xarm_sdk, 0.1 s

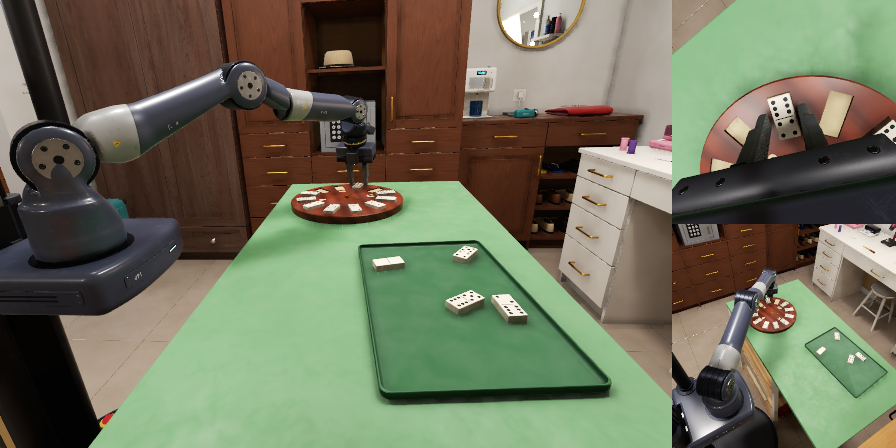R 557 535 43, 6 23 -97, 96 -28 -1, 35. Base. Camera 583 -564 316, -9 93 -35, 100 8 -4
arm.set_servo_cartesian([557.4, 535.0, 43.4, -179.7, -14.0, 73.7])
arm.set_gripper_position(270)
base.move(0.0, 0.0, 0.0)

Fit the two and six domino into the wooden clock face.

arm.set_servo_cartesian([562.3, 520.7, 57.2, -179.7, -13.9, 72.2])
base.move(0.1, -0.1, 0.0)
